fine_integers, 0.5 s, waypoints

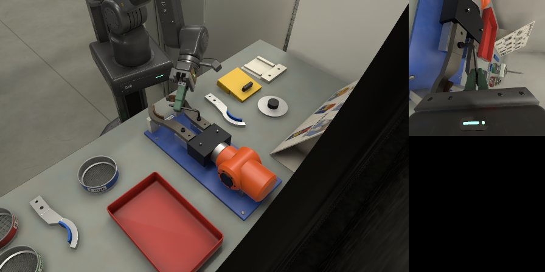R 486 -16 120, 62 -61 -49, 35 -34 87, 5. Base. Camera 1059 -277 723, -55 34 -76, 51 86 2
48614,-1603,11966,19564,8219,4720,512,0,0,0

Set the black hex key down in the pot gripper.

48648,-1609,13064,19568,8248,4702,456,-4,-1,-1
